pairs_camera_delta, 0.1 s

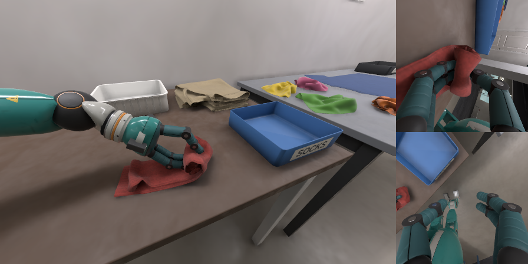R 355 -118 128, -1 82 57, 94 20 -27, 55, tips 0 -37 145, 12 35 147, -12 35 147. L -10 50 304, 88 37 28, 47 -73 -50, 16, tips 0 17 146, 12 -16 147, -12 -16 147. Base. Head 8 35. Camera 257, 0 -82 -57

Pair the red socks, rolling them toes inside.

R: position x=+0 y=+0 z=+0 grip=+1 thumb thumb_x=+0 thumb_y=+0 thumb_z=+0 index index_x=+0 index_y=+0 index_z=+0 middle middle_x=+0 middle_y=+0 middle_z=+0 | L: position x=-2 y=-3 z=-3 grip=+9 thumb thumb_x=+0 thumb_y=+4 thumb_z=+0 index index_x=+0 index_y=-3 index_z=+0 middle middle_x=+0 middle_y=-3 middle_z=+0 | base forward=+0 left=+0 turn_left=+0.0
